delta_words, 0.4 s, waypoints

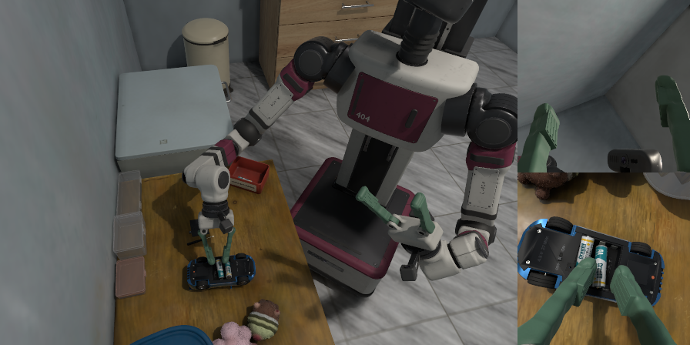R -83 834 417, 5 80 -60, -99 -5 -14, 17. L 243 496 364, -65 -73 20, 52 -62 -59, 100. Camera 909, 2 76 65, 100 -3 0

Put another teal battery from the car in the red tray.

R down 13 away 1 tipaway 0 L right 0
